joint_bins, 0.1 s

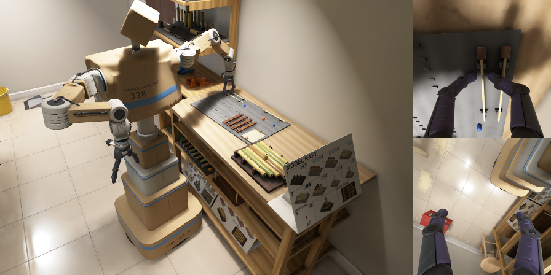R joints 102 41 -103 122 -83 5 60, 316 -275 143, -4 -4 -100, -35 94 -3, 126, tips 0 -74 146, 0 74 147. L joints 72 117 -134 68 -29 29 -38, -71 724 25, 5 0 -100, 4 100 0, 20, tips 0 19 146, 0 -18 146. Torso joints 527. Base. Camera 1238 -587 1010, -61 51 -60, 64 77 1

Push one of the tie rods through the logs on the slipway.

128 128 128 128 128 128 128 255 128 128 128 128 128 128 128 128 128 128 128 128 128 39 128 126 128 128 130 128 128 128 128 128
